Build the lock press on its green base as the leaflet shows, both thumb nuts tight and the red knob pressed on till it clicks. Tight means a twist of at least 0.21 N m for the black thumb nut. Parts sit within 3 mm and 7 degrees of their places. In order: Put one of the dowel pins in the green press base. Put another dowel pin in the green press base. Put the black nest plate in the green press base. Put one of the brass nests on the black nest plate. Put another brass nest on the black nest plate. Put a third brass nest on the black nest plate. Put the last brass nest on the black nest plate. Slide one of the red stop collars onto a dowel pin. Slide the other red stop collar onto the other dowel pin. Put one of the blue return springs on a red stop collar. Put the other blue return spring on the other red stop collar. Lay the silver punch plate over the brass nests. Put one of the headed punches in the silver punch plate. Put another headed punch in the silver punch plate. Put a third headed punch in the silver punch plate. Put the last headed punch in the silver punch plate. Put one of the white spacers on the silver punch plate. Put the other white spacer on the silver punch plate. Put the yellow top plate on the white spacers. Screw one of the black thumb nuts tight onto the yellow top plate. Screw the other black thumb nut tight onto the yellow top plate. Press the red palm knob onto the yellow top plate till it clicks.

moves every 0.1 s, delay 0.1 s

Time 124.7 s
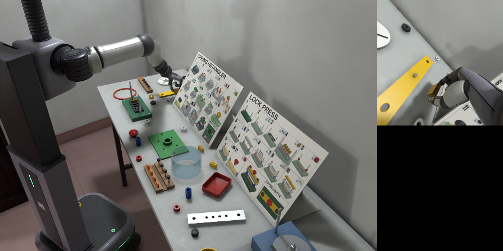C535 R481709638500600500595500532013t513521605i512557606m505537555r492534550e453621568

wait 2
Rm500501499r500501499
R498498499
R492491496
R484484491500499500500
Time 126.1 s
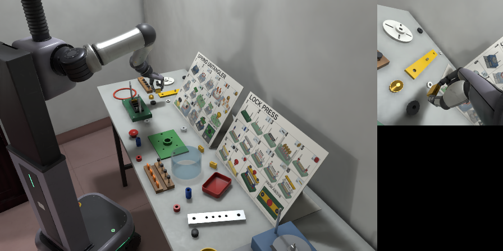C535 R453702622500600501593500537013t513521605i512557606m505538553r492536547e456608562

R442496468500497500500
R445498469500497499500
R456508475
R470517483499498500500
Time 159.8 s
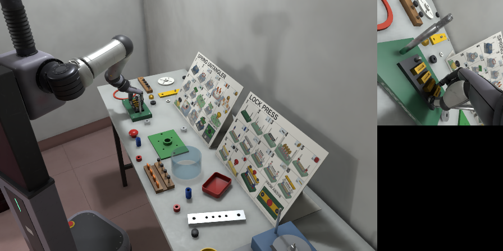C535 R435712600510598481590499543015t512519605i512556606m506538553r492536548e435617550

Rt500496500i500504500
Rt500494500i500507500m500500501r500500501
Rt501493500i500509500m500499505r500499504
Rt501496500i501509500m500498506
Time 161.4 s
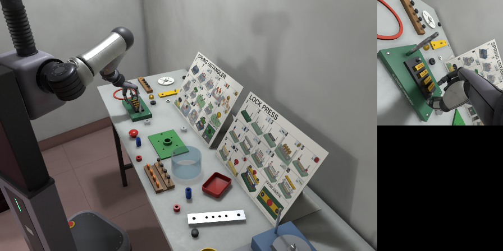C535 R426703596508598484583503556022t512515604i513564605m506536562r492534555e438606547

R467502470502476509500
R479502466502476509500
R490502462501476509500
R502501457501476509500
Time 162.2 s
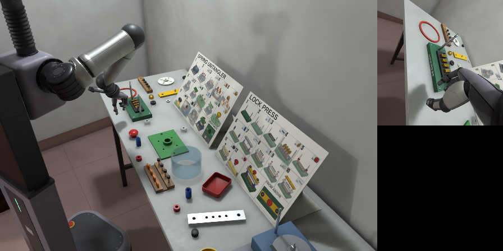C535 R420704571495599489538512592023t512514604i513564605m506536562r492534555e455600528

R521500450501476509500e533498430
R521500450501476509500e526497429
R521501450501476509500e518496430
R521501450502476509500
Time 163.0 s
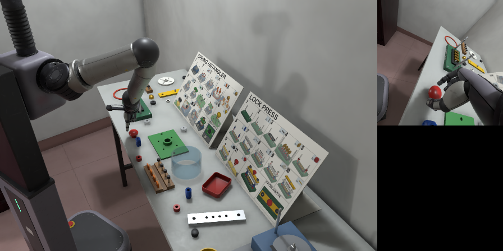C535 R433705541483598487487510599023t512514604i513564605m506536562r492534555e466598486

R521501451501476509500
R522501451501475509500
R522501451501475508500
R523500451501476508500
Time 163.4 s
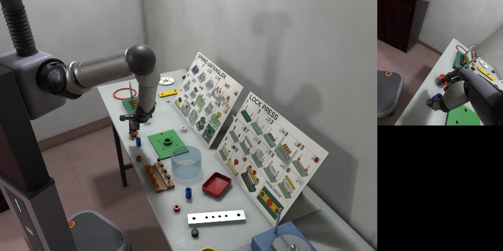C535 R440705525477596484460506592023t512514604i513564605m506536562r492534555e464599474

R521503454501478508500
R517513464500482506500
R512520476500488504500
R507518487
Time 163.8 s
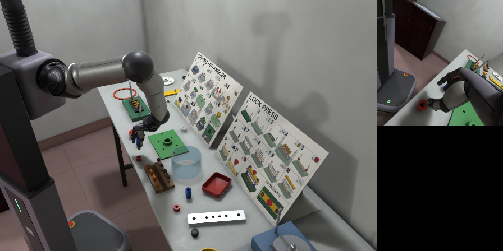C535 R447708510473594479439500579023t512514604i513564605m506536562r492534555e464604469

R503510495500497501500
hold
hold
hold
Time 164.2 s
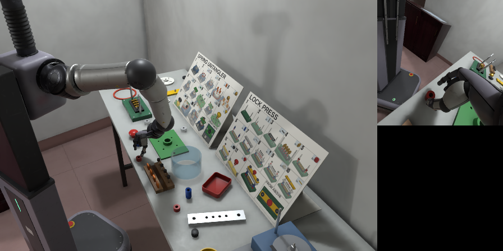C535 R448711509473594479437499577023t512514604i513564605m506536562r492534555e465606469

hold
Rt500499500i500502501m500500502
Rt500493501i502509502m499502514
Rt500484501i504515501m498516532
Rt500478499i505520499m499542540
Rt500482498i505514499m501550530
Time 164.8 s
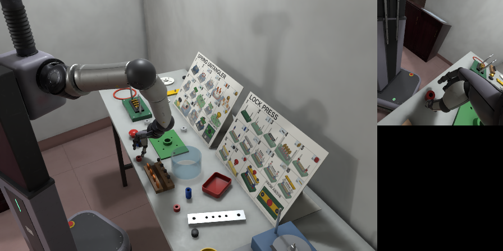C535 R448711509473594478437500577041t512504606i515575607m504542584r492534555e465606469

Ri504511498m501537512
Rm501520501
hold
Rt500501501i500498501m500499500
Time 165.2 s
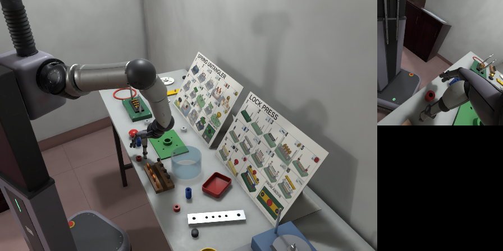C535 R448711509473594478437500577080t512490603i520589604m505587606r492534555e465606469

R498507500t500509501i500489501m500489500
R497517500t500512501i500488501
R496523500t501512501i500489500m500489500
R497523500i500490500m500489500
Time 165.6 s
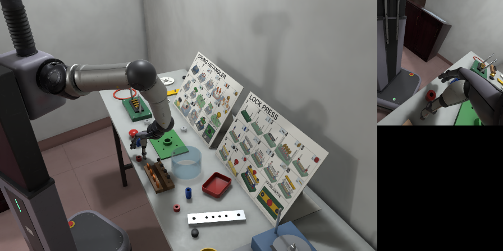C535 R447714509473594478436500577067t512498604i520578606m505578606r492534555e466610469

R499516500i500489500m500488500
R499508500500501499500t500503498i500490500m500495500
Rt499507499i500496500m500495500
R499500501t499510500i500497500
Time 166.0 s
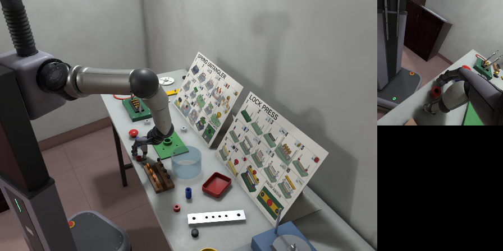C535 R447719509473594478437500577049t513505605i520566606m505568606r492534555e466614469

Rt500505500i500496499m500494499
Rt501500500i500499500m500499500
Rt500504499i500497499m500497499
Rt501517497i500493499m500493498r500500498
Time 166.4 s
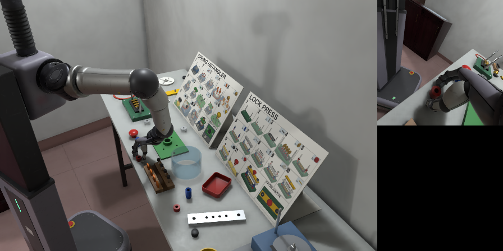C535 R447719509473594479437500578040t513511605i520564605m505564605r492534555e466614469

Rt500504500i500499500m500499500r500501500
Rt500503501i500497501m500496501r500500501
Rt499501501i500497501m501497501r500500501
hold
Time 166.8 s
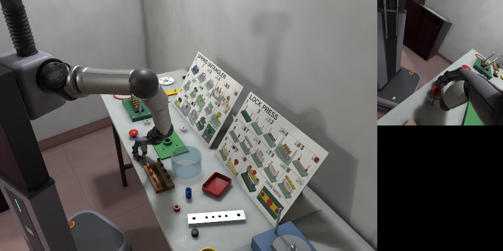C535 R447719509474594479437500578029t513518604i520560605m505560605r492534556e466614469

Rt500505500i500494500m500495500
Rt500505500i500494500m500495500
Ri500494500m500495500
Rt500501500i500498500m500499500
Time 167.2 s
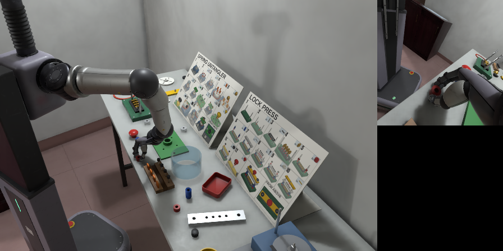C535 R447719509474594479437500578019t513523605i520554606m505555606r492534556e466614469

Rt501506499i500497499m500498499r500500499
Rt501511497i499496498m500497498r500500497
Rt501513496i499494498m500495498
Rt501513496i499493498m499494498
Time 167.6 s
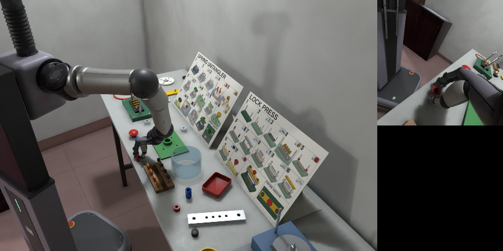C535 R447719509474594479437500578017t513524605i520553606m506554605r492534554e466614469

Ri499492498r500500498
Rr500500498
Rm500494498r500500498
R499489500
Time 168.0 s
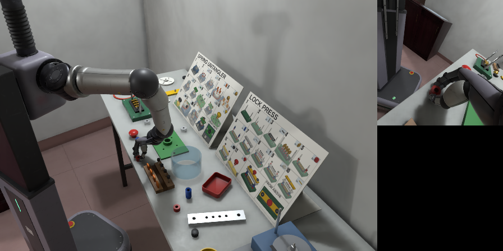C535 R447719509473594479437500578016t512524604i520553606m505553605r492534551e466614469

R499475500r500500498
R499462501
R499455501
R499463500r500501498
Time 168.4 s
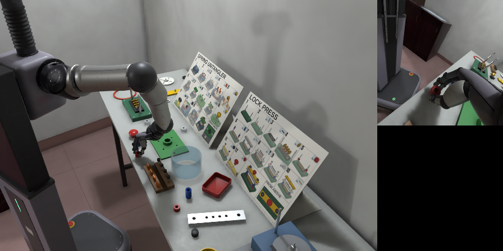C535 R447710509474594479437500578016t512524604i520553606m505553605r492534549e464605469

R500477500
hold
R500497500
Rr500501499
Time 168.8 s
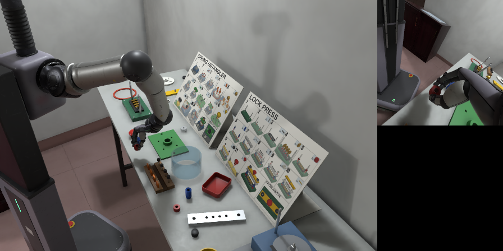C535 R447704509474594479437500578016t512524604i520553606m505553605r492535548e463600469

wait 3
R499500501
hold
hold
R499499501
hold
hold
R498488506500501500500
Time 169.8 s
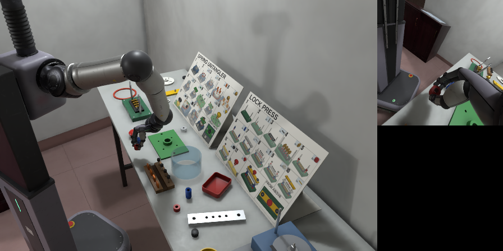C535 R447704509474594479437500578016t512524604i520553606m505553605r492536547e463600469

R497478513500504500500
R494474529500511500500
R491478545500518500500
R488483556500522500500
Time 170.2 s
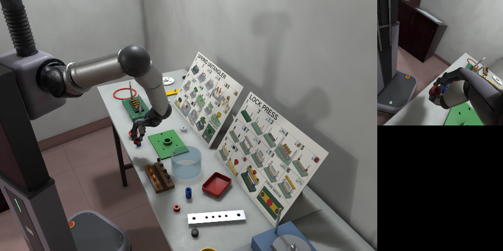C535 R445698516472594481444500583016t512524604i520553606m505553605r492536547e461595470

R487485561500524500500
R487486563500525499500
R486486564500526499500
R486486564500526499500
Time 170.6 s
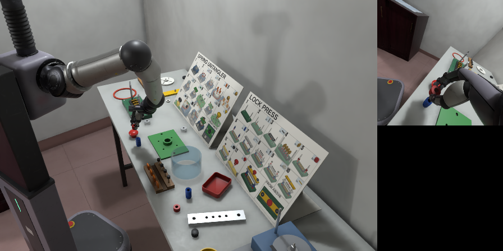C535 R441693539468594490471501596016t512524604i520553606m505553605r492536547e462594476

R486486564501526500500
R486486563501526500500
R487487563501526500500
R486487563501525499500
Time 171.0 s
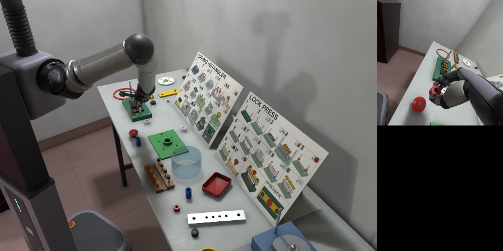C535 R437689556467594498496501600016t512524604i520553606m505553605r492536547e463592487

R486487564501525499500
R486486564501525499500e495498548
R485486564501526499500e491497550
R485486563501526499500
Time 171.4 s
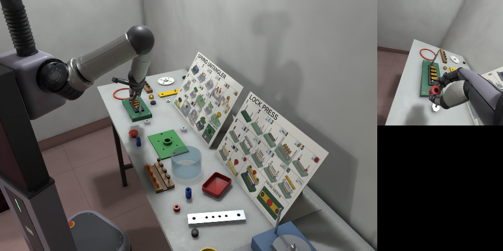C535 R433684579469595508526500596016t512524604i520553606m505553605r492536547e461591502

R485487563501526500500
R486486564501526500500
R485486564501525499500
R485486564501525499500
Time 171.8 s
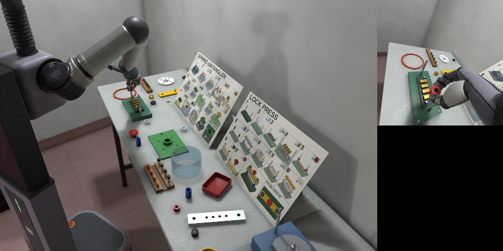C535 R429681597472595516549500587016t512524604i520553606m505553605r492536547e453588520

R484486563501525499500
R485488561501525499500
R485493557500524499500
R488508543500518499500
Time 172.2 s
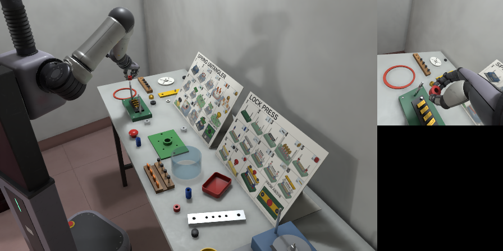C535 R425677617478595523571499570016t512524604i520553606m505553605r492536547e438587537

R491522528500511500500
R495523513
R499515505
hold
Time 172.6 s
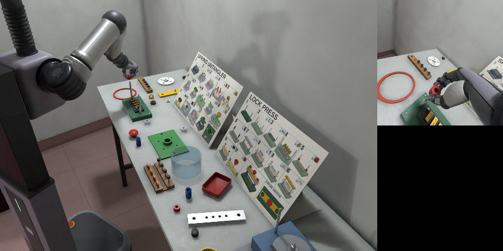C535 R423684624480595525577500563016t512524604i520553606m505553605r492536547e433593545

hold
hold
hold
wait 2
Rt502512497i498491497m500495498
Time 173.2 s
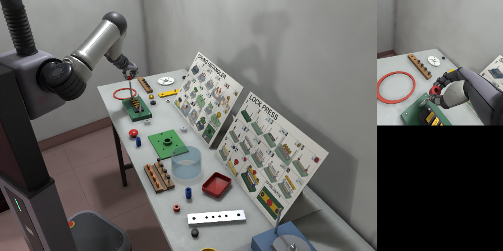C535 R423684624480595525577500563016t512524604i520553606m505553605r492536547e433593545

hold
hold
hold
R499499499
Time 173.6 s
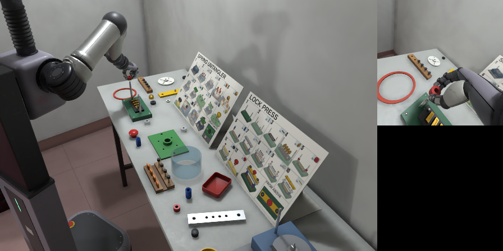C535 R423684624480595525577500563016t513524604i519553606m505553605r492536547e433593545

hold
R499499498
hold
R500499499
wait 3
R499501500
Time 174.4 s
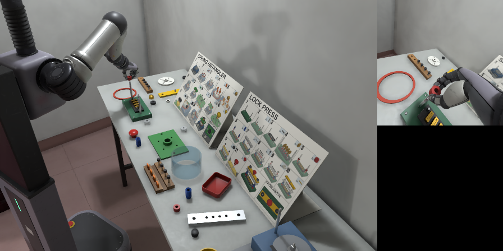C535 R423684624480595525577500563016t513524604i519553606m505553605r492536547e433593544

R499503500500500499500
R499505500
R499507500
R499507499
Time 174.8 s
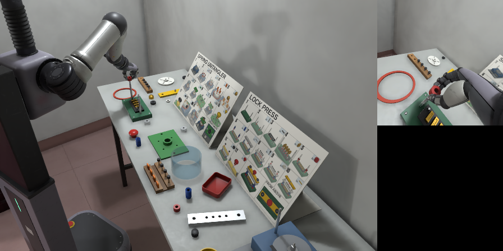C535 R423686624481595525577499563016t513524604i519553606m505553605r492536547e433594545

R499507499
R499507499
R499507500
R499508500
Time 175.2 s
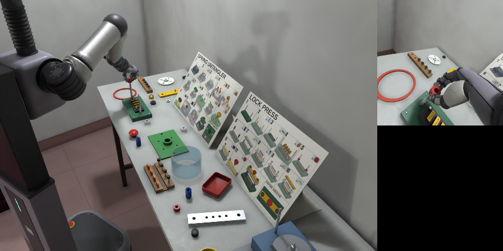C535 R423688624481595525577499563016t513524604i519553606m505553605r492536547e433596546

R500508500
R500507499
R500507499t500512497i499492498
R499507499
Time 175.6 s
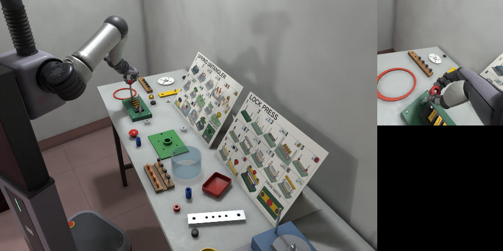C535 R424690624481595525577499563016t513524604i519553606m505553605r492536547e433598547

R499508500
R499507500
R499505500
hold
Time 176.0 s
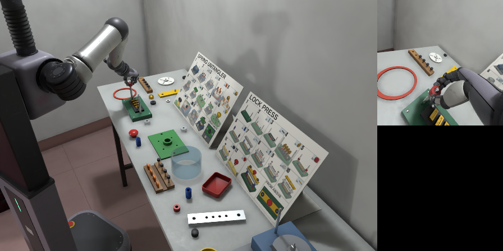C535 R423693624481595525577499563016t512523605i519553606m505553605r492536547e433599547

hold
hold
R499500499t502514496m500494498
R499507499t502515495
R499516499m500493497
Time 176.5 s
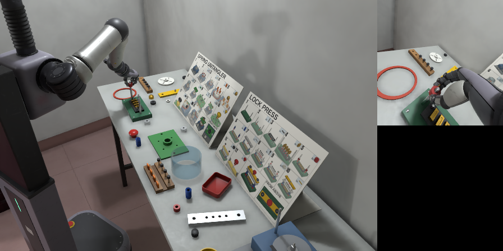C535 R423693624481595525577499563016t512524604i519553606m505553605r492536547e433600548

R500523500i499492497
R500527500t502515496
R500528500
R499528499
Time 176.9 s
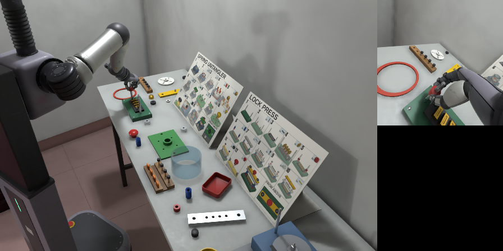C535 R423702624481595525577499563016t512524604i520552605m505553605r492536547e433606550

R499528499
R499527499
R500523500
R499518500
